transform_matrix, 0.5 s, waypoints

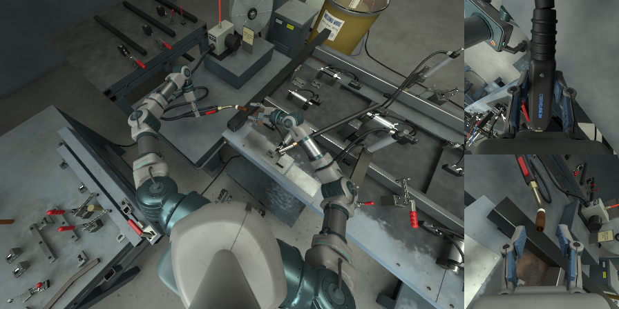R 582 169 310, 20 87 -45, 68 21 70, 50. L 504 469 204, -26 -37 -89, 77 48 -42, 36. Base. Camera 102 33 952, 33 17 -93, 47 -88 0
right matrix: -0.703 0.684 0.196 0.582 0.447 0.211 0.869 0.169 0.553 0.698 -0.454 0.310; gripper: 0.050
left matrix: -0.580 0.773 -0.257 0.504 0.799 0.477 -0.368 0.469 -0.162 -0.418 -0.894 0.204; gripper: 0.036
base: 0.000 0.000 0.000

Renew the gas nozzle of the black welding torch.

right matrix: -0.699 0.687 0.196 0.582 0.453 0.213 0.866 0.168 0.553 0.694 -0.460 0.311
left matrix: -0.567 0.784 -0.251 0.505 0.805 0.463 -0.371 0.468 -0.175 -0.413 -0.894 0.207; gripper: 0.000
base: 0.000 0.000 -0.001
